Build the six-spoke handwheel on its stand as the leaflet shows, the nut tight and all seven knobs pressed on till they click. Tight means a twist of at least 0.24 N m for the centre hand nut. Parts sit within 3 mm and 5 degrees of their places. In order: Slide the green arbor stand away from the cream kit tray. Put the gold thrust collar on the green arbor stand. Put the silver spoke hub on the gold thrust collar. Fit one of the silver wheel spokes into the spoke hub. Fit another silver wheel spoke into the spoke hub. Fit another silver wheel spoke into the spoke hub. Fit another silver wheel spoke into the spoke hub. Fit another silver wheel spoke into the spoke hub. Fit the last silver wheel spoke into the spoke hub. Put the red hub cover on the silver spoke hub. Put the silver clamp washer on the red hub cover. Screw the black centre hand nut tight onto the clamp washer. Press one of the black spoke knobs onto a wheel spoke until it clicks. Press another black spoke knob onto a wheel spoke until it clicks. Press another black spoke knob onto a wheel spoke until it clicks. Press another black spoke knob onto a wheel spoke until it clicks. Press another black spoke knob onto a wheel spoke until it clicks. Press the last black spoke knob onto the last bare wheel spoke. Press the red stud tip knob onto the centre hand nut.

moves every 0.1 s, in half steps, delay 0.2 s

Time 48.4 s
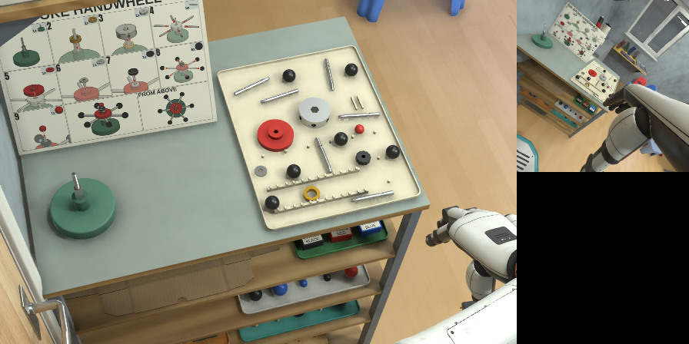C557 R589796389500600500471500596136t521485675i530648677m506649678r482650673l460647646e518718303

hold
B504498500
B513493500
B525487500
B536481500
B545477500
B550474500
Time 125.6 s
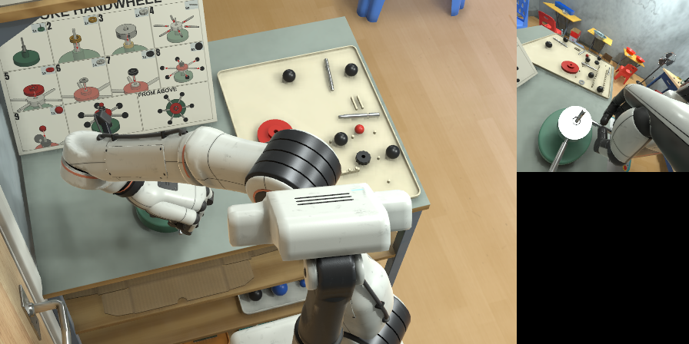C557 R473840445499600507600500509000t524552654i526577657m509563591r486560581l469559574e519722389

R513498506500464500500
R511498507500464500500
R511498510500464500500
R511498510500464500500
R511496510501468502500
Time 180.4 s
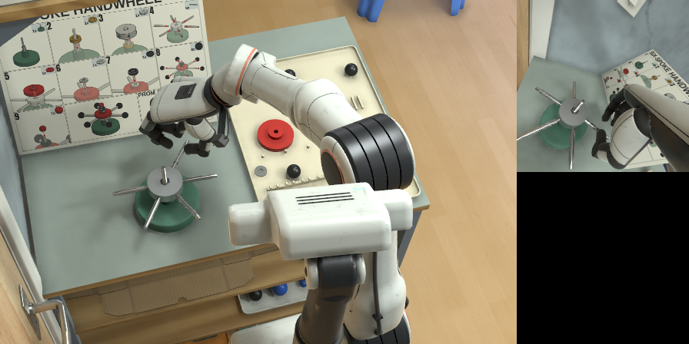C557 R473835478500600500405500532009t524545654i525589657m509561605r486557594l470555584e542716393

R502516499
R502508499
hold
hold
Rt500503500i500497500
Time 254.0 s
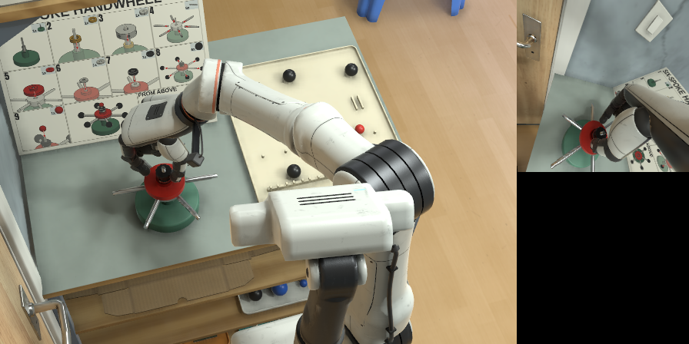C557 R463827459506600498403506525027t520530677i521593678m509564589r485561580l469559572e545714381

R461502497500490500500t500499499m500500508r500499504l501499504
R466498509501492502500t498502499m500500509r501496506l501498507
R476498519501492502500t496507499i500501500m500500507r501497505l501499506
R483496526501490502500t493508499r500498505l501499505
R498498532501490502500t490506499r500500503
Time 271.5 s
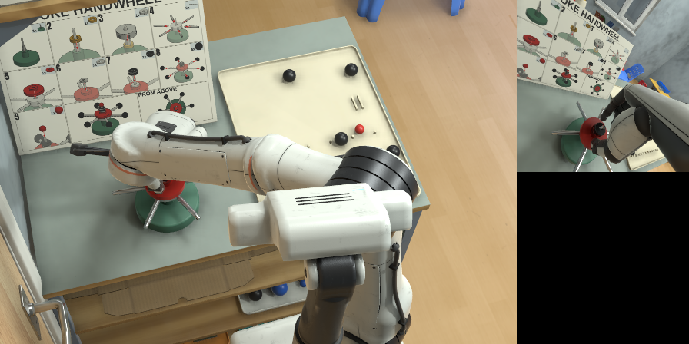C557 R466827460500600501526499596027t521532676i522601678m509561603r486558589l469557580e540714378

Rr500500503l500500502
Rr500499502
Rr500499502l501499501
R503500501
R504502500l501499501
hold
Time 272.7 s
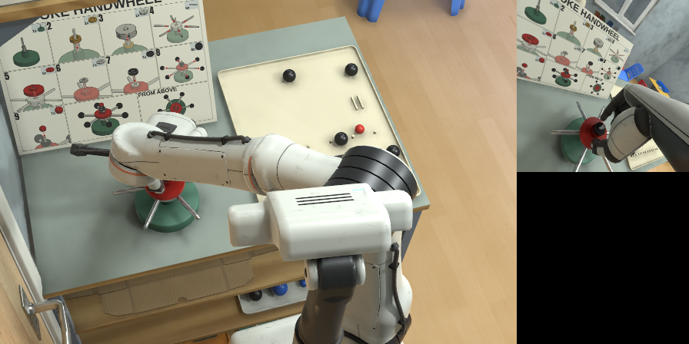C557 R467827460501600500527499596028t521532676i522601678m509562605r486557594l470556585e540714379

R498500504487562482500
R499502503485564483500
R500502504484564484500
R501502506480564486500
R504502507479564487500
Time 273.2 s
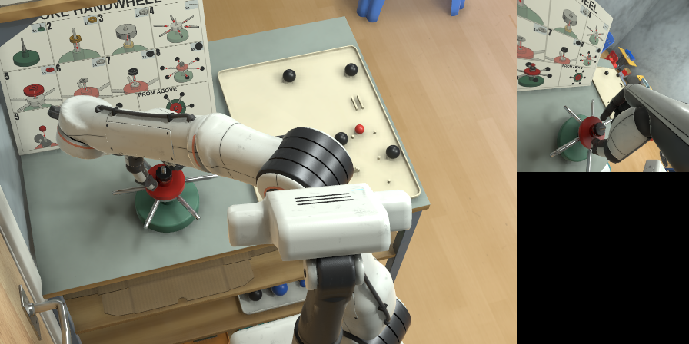C557 R466827460511599488571500571028t521532676i522601678m509562605r486557594l470556585e520721391

R506504506478564490500
R506504506476566495500
R509502507476564498500
R510502506477564500500
R511502503476564503500
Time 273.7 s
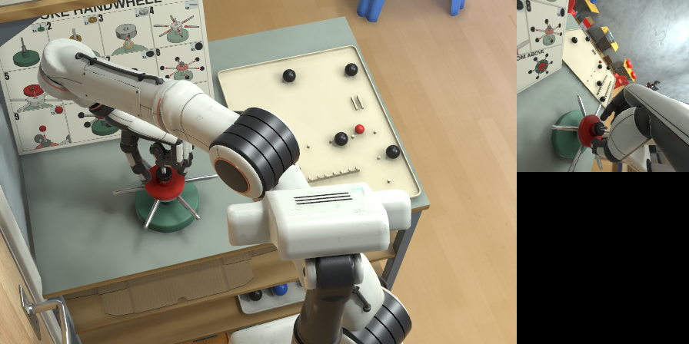C557 R466827461506593464599500516028t521532676i522601678m509562605r486557594l470556585e506735409

R513502502476566507500
R514502501477564509500
R515502498478564510500
R514502496484556512500
R511500496487544510500
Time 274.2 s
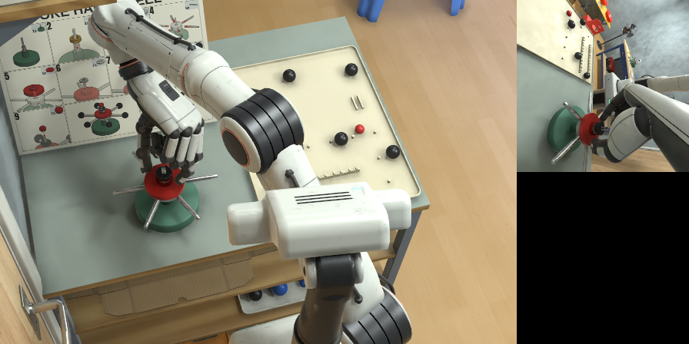C557 R466827461476584451590500456028t521532676i522601678m509562605r486557594l470556585e511743424

R508498498492526507500
R504498500
hold
R502498499500500500500
Rt501502500i500497500
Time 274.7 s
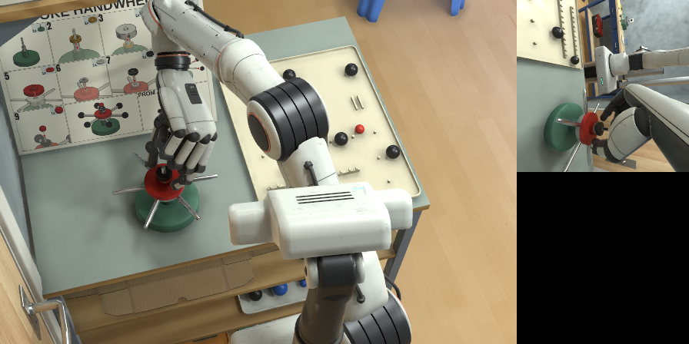C557 R467828461455577454571499429028t521532676i522601678m509562605r486557594l470556585e519740427

Rt501504500i500495500
Rt500504500
Rt500504500i499495500
Rt500503500i499495500
Rt500503500i500495500
Rt500503500i500494500
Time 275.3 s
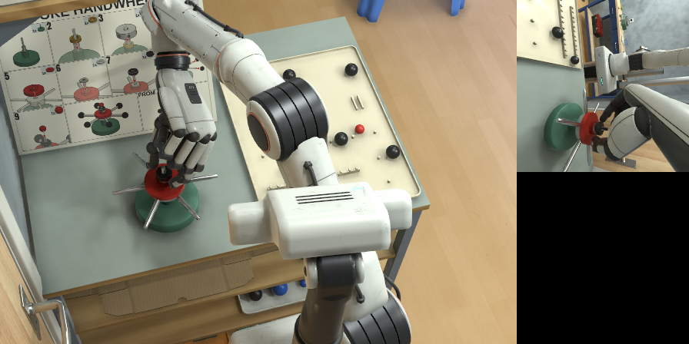C557 R467828461455577454571499429021t521537676i522596678m509562605r486557594l470556585e519740427

Rt500504500i500497500
Rt500504500i500499499
Rt500504500i500500499
Rt500505499i501490498m500500499r500500499l500500499
Rt501517495i503477494m500500496r500500496l500501497
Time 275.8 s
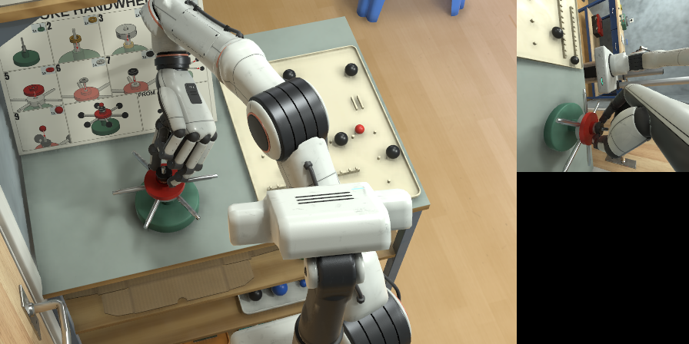C557 R467828461455577454571499429014t522542677i522592678m509562605r486557594l470556585e519740427

Rt503529490i506466488m500499495l501500496
Rt503532488i506464486m500500495r500500496l501501496
Rt503533488m500500495r500500496l501501496
Rm500500496r500500496
Rm500500496r500501496l500501497
Rm500500496r500501496l500501497
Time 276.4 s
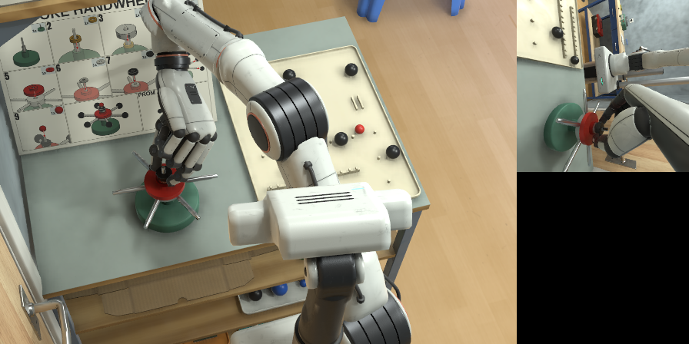C557 R467828461455577454571499429011t522544676i521589678m509562599r486557588l470557579e519741427

Rm500500496r500501496l500501497
R502498499500502500500m500500496r500501496l500501497
R503498498500510500500m500501496l500501497
R505498497500520500500r499502498
R506498494501528502500
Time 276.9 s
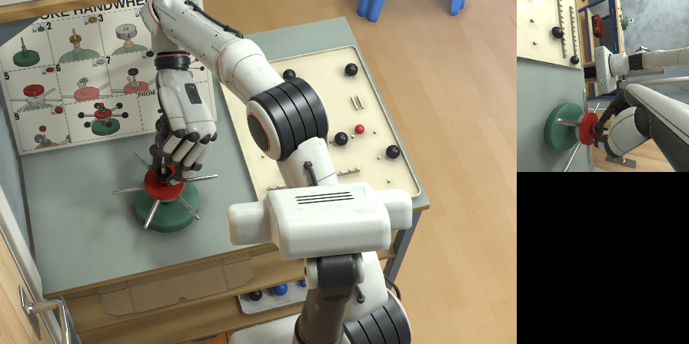C557 R467828461455577454570499429011t521544676i522590678m509562592r486558582l469559574e519741427

R506498494501532502500
R506498494500534500500t505533488m500501499r500502499
R504498495500532500500
R504498495501528502500
R502498496501522502500
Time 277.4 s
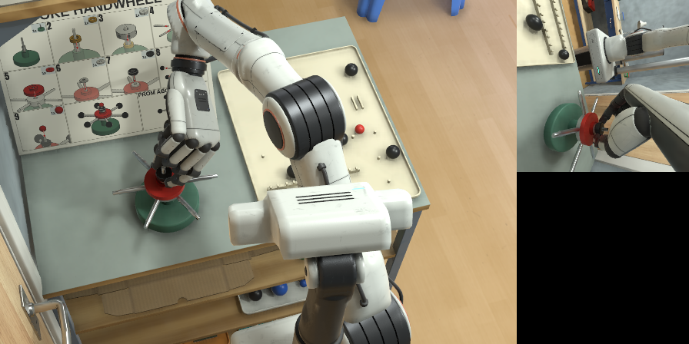C557 R467828461445577467550499414012t520543676i522589678m510564589r486560580l469559572e525735423

R503498498501512502500
hold
hold
R504496500502512499500
R505496497502522499500
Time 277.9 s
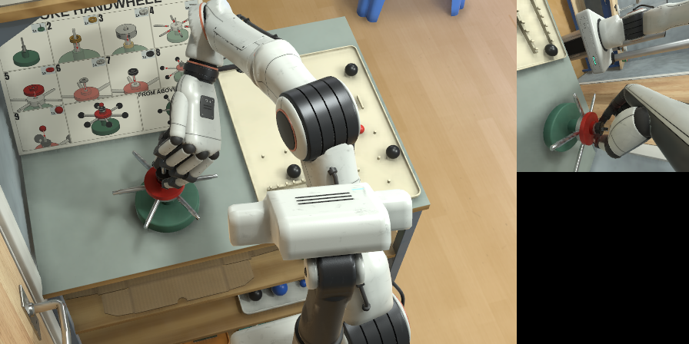C557 R467828460440576476536499407012t520543676i522589678m510564589r486561579l469559572e529731420

R505496497501528502500t508533488
R505496497501532502500
R504496495503532501500
R504496495503532501500
R504496495501528502500
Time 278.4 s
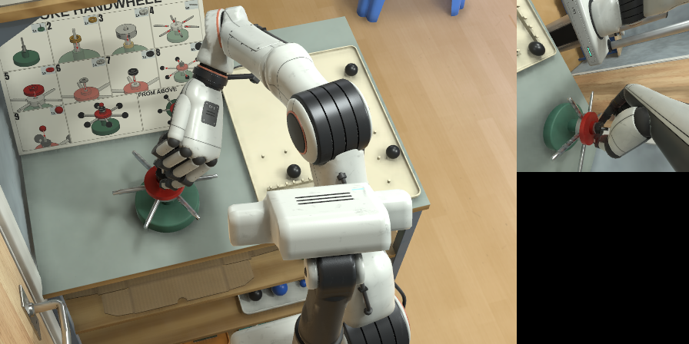C557 R467828460437577488517498402012t519543676i522589678m510564589r486561579l469559572e533727416

R505496497501522502500
R506498499501514502500
Rt509534487i505467487
hold
R503496501
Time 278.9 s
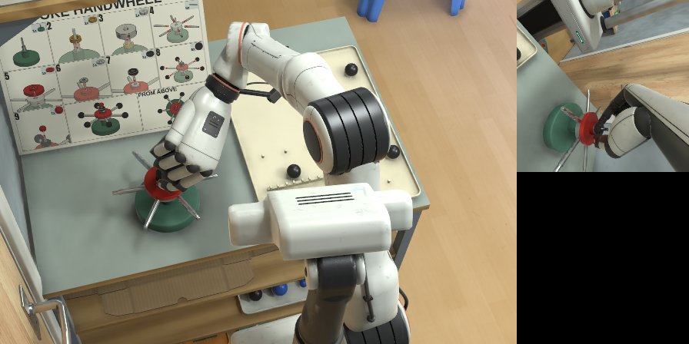C557 R467828460436577502495499400012t519543676i523588678m510564589r486561579l469559572e537723409

R503496501502502499500
R502496499502512499500
R502496496501522502500
R502496496501528502500t510534487
R502496496501532502500
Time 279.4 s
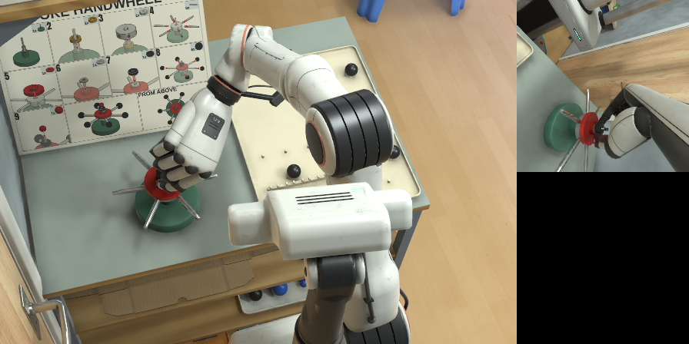C557 R467828460436577506490499401012t519543676i522589678m510564589r486561579l469559572e538722407

R502496496503534501500
R508496493502532499500
R508496493500528500500
R509496492501522502500
R512496493503512501500
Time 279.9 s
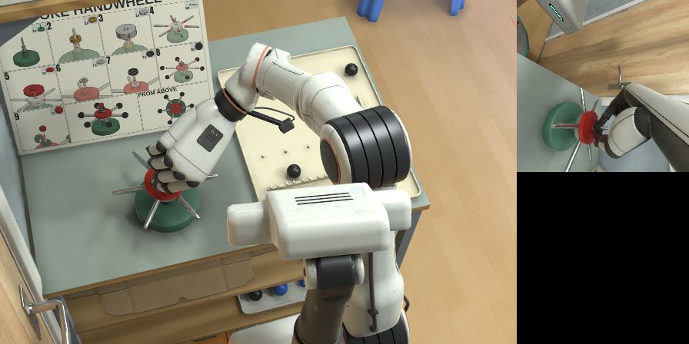C557 R466828460441577524462499408011t520544676i522588678m510564589r486561579l469559572e542718397

R512496493502504499500
hold
hold
hold
Rt508528491i504474491
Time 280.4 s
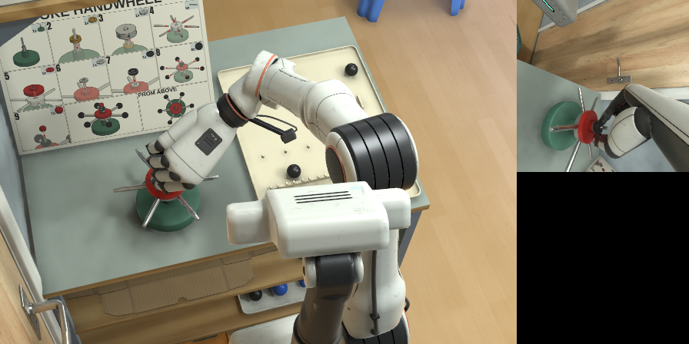C557 R466828461442576529454499411010t521544676i522587678m510564589r486561579l469559572e544716393

Rt504512497i502489497
Rt500499500i500501500
hold
Rt501500500i500502500
Rt501500499
Rt501498499i500504499m500500501r500500501l500500501
Rt501492500i499511500m500500503r500500504l500499502
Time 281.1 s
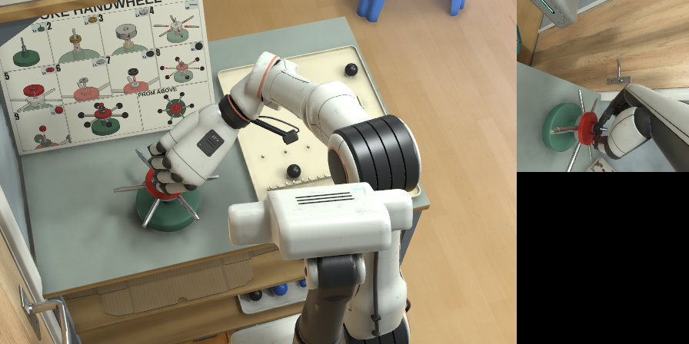C557 R467827460443577529454499411016t520540677i522590678m510564589r486561579l469559572e544716392

R502498499t501491500m500498510r500499506l501497507
Rt501494500m499499508r500495507l501498504
Rt500499500m499500509r500497508l501498507
Rm500500503r500499506l501499506
Rm500500503r500501504l501499505
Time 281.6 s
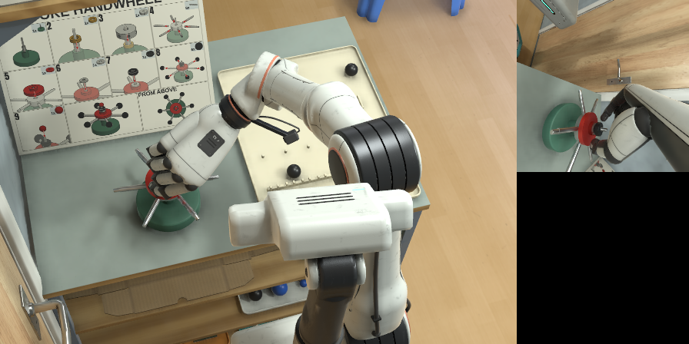C557 R467827460443577529455500411030t521531676i521601678m509563597r486559586l469557578e544716392

Rm500500503r500500503
Rl500500501
Rm500500503
R502498499
R502484499m500500502
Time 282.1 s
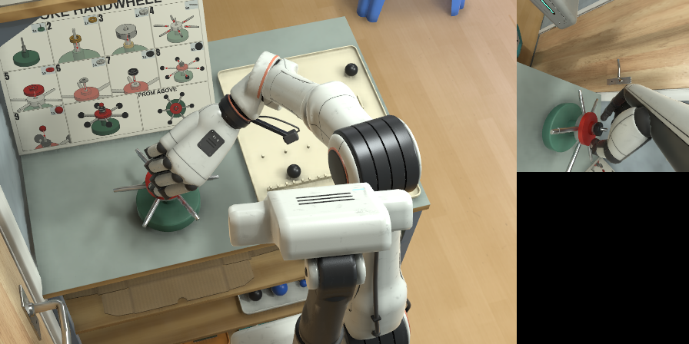C557 R467827460443577529455500411029t521531676i521602678m509562603r486557594l470555584e544716392

R502466499
R502462499
R502470499
R500478500
R500478500
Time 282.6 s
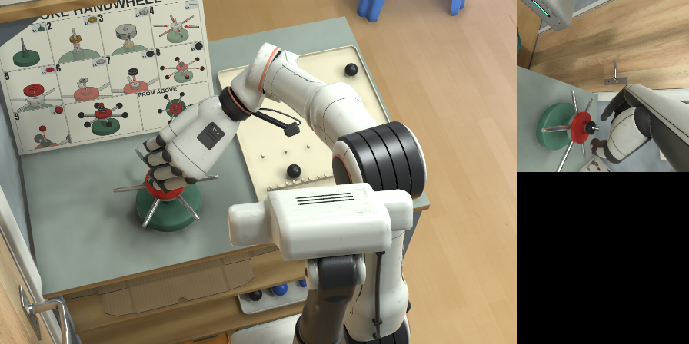C557 R467821460443577529455500411029t521531676i521602678m509562605r486557594l470555584e545715389

R500484500
hold
hold
hold
hold
R524490497509488499500t500504500i500495500
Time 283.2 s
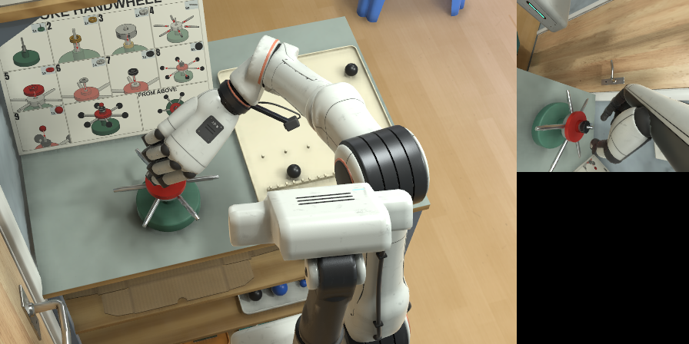C557 R467818460443577529455500411029t521531676i521602678m509562605r486557594l470555584e546715388

R546484499519472496500i500494500
R554492501525458492500i500494500
R550508503529446490500t500503501i500496500
R549516504526438489500
R545518506521436488500t500499500i500498500
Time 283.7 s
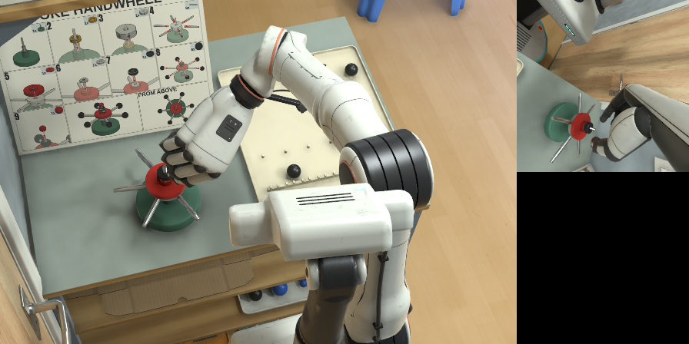C557 R476816460438574526478515404022t521535676i521596678m509562605r486557594l470555584e547715386

R542518508518436487500t500502500i500499500
R539518507516436488500
R536518507512434488500
R534518506507434489500
R532520507505434488500
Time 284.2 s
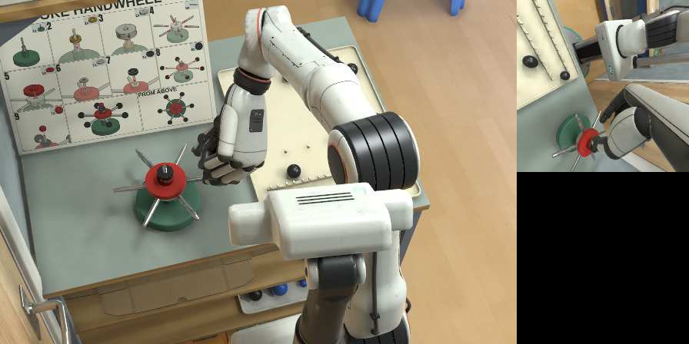C557 R487821460435576501538533414019t521538677i522594678m509562605r486557594l470555584e544717394

R530518508499434487500
R528518509495434487500
R528520509492434486500
R527522507487436487500
R526524505484436484500
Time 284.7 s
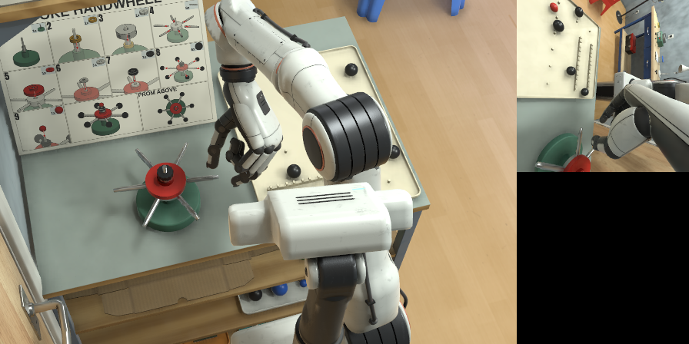C557 R497826461454582465584528454018t521539677i522594678m509562605r486557594l470555584e537721406

R526526505478438483500
R528526504474440480500
R531530505469442479500
R533536501465446479500
R535540500462452478500
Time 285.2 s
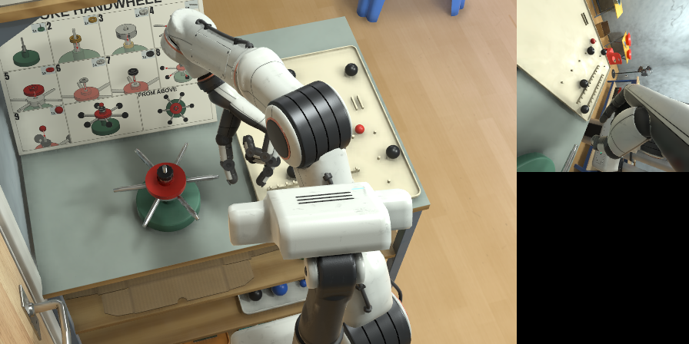C557 R507832461497574433599509506018t521539677i522594678m509562605r486557594l470555584e525730417

R537542499464460477500
R531540498476476484500
R524536497491490493500
R515530498
R507522500500500500500
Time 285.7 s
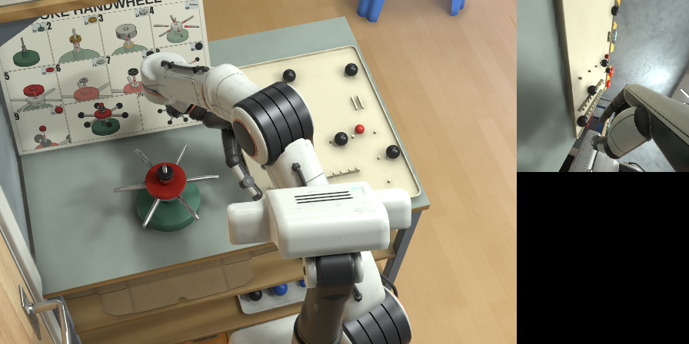C557 R517842461533550420593499538018t521539677i522594678m509562605r486557594l470555584e514744427

R504512500
hold
hold
hold
R497516499
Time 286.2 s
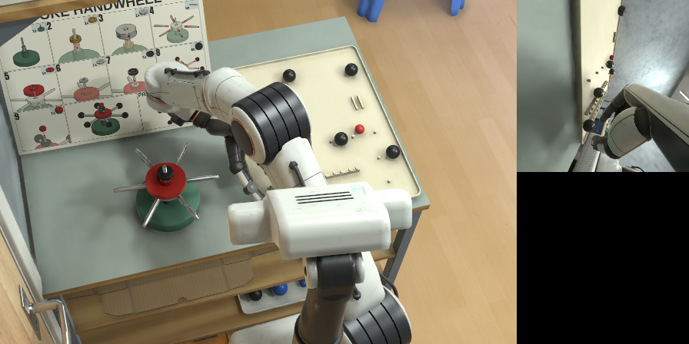C557 R519846461534549420592499538018t521539677i522594678m509562605r486557594l470555584e513746429

R495530499
R497528499
R502518499
R502508499
hold
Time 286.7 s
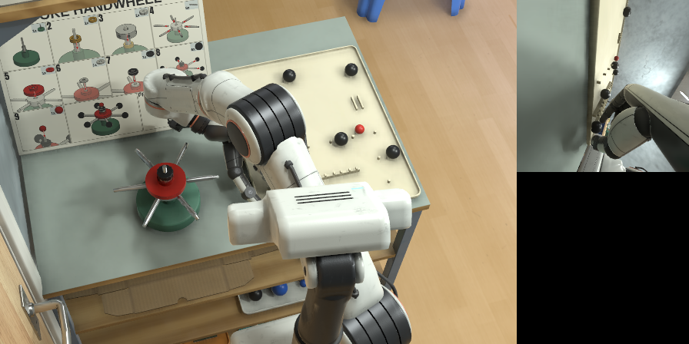C557 R518851461534549420592499538018t521539677i522594678m509562605r486557594l470555584e511749431

hold
hold
Rt500506500i500494500
hold
Rt500506500i500493500
Rt500502499i500497499
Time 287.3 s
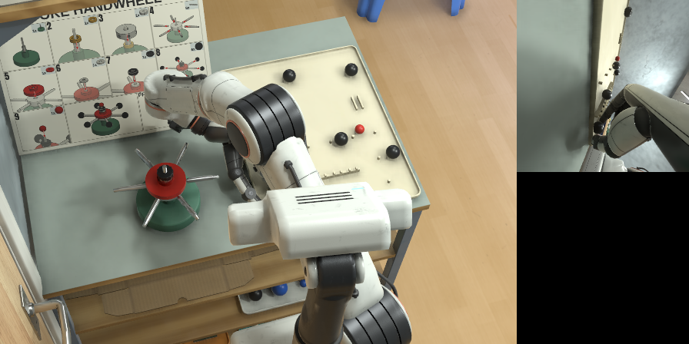C557 R518852461534550420592499538014t521542677i522591679m509562605r486557594l470555584e511750431

Rt501505498i501494498m500500499r500500499
Rt501509497i501491497m500499495r500500496l501501497
Rt501512497i501490497l501501496
Rt501508498i501494498m500500495r500500496
Rt501505499i501496499m500500495r500500496l501501497
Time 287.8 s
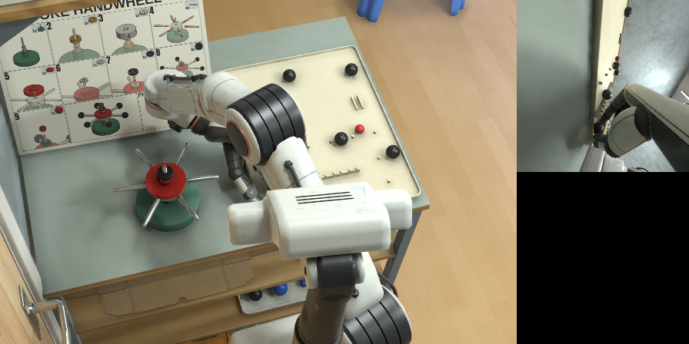C557 R518852461534550420592499538010t521543676i522588678m509562602r486557591l470556582e511750431

Rr500500496l500501497
Rm500500496r500501496l500501497
hold
hold
R502486499
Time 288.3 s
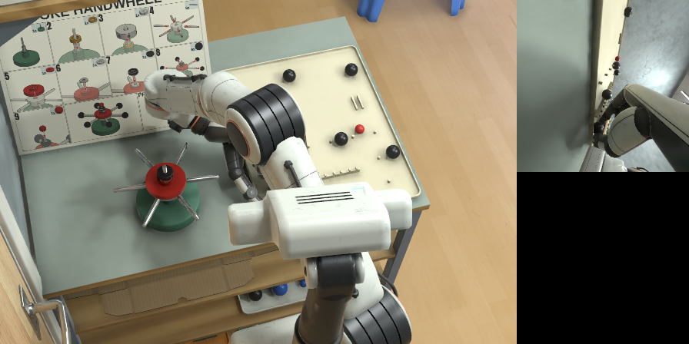C557 R518852461534550420592499538011t521543677i522588678m509562595r486558585l470557577e511750431

R502472499
R502462499
R502462499
R502476499t500506499i500495499r499501499
Rt500507499i500494499m500501499l500500499
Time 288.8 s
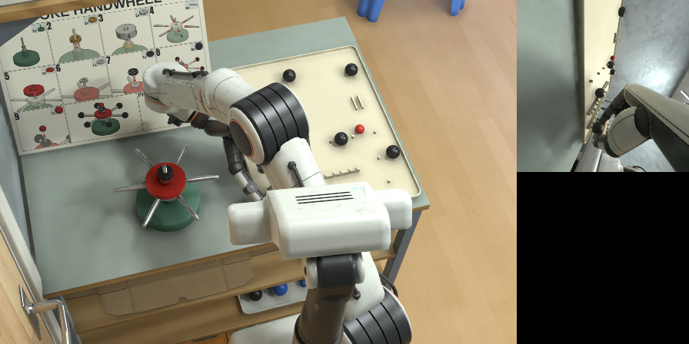C557 R518846461533550420592499538011t522543677i522588678m509562595r486558585l470558577e512747429

R503498498t500506499i500495499r499501498
Rt501505499r500501499
Rm500500501
Rr500500501
R499482498495496508500l501500501
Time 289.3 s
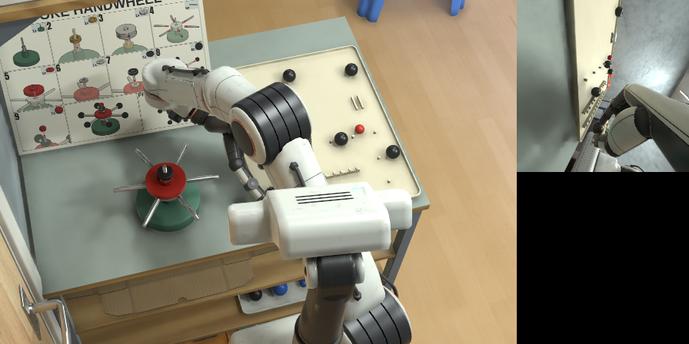C557 R518844461534550420592499538011t521544677i522589678m510563594r486559583l469558576e513746428

R495450499488490519500
R486426496480480533500
R478424494471472542500t500507498i501494498m499500499r500500499l500500499
R471430494468464544500t500508498i501493498m499500498r500501498l500501498
R468440493470460543500t500509498i501492498m500501497r500501497l500501497
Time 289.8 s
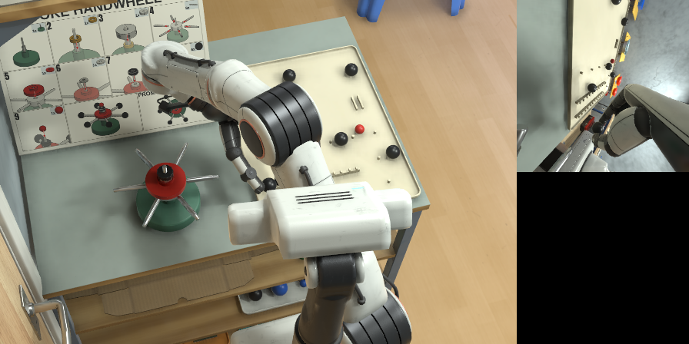C557 R515833460534546418586521547011t522544677i522588678m510563594r486559584l470558577e516739424

R464446491470456541500i501491498m500501497r500501497
R460452491469454539500t501510497i501490497m500501497r500501497l500501498
R454458490470450536500
R455464487473450532500
R452468486473448532500
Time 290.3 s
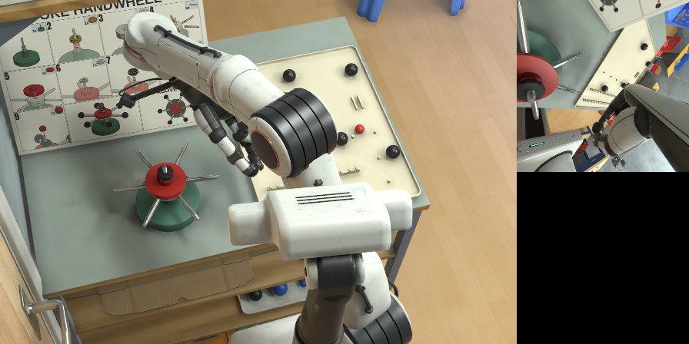C557 R506817459552537423545565561011t521544677i522588678m509564590r486560580l469559573e520730413

R453474488473446530500
R455478487474446527500
R454480485474444527500
R451484484475444524500
R452488482475444521500
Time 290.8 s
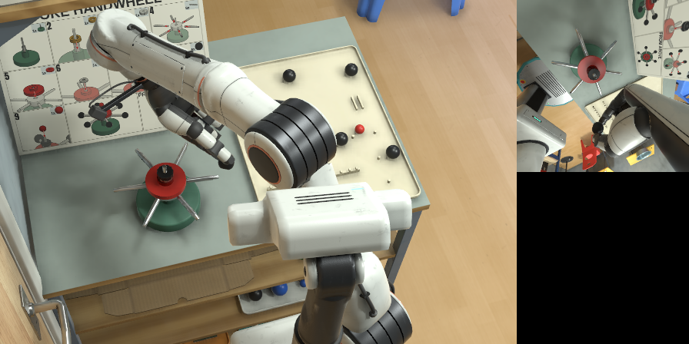C557 R494810457578537449492586550011t521544676i522587678m509564590r486561580l469559573e519727406

R452492482475442521500
R454494481475440521500
R457496481474440520500
R458500480476440519500
R457504481478440518500
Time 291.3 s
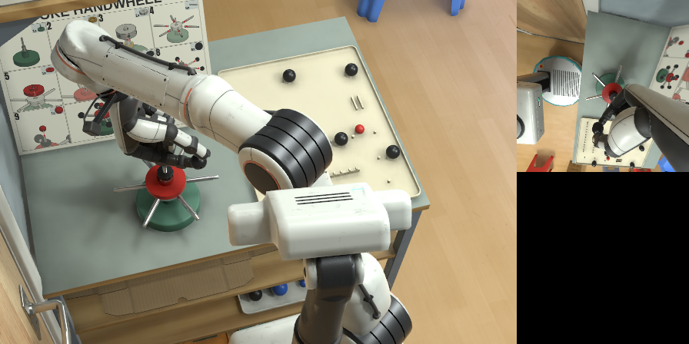C557 R480808455589545488456589512011t521544676i522587678m509564590r486561580l469559573e517726401

R458506480478440518500
R459508482477440516500
R459510482479438515500
R458514483480438517500
R456516484480438517500
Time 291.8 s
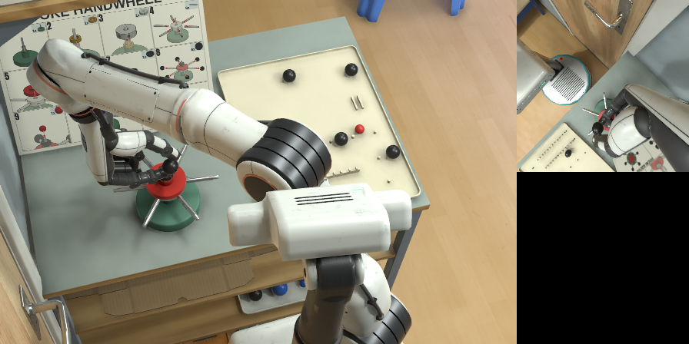C557 R467810453575559528451579463011t521544676i522587678m509564590r486561580l469559573e516724396

R458520488480438517500
R458524488481436516500
R457526490481438516500
R454532492481436516500
R452542498484438516500
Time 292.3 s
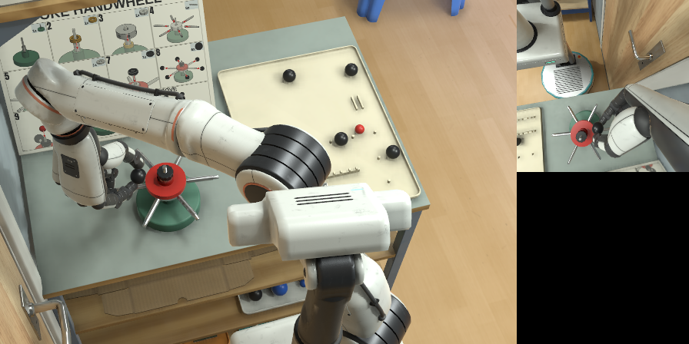C557 R452817450540576552476563426011t521544676i522587678m509564590r486561580l469559573e516723393

R454552501484442516500
R463552508487454513500
R480544514492474507500
R492534514496488505500
R499528510
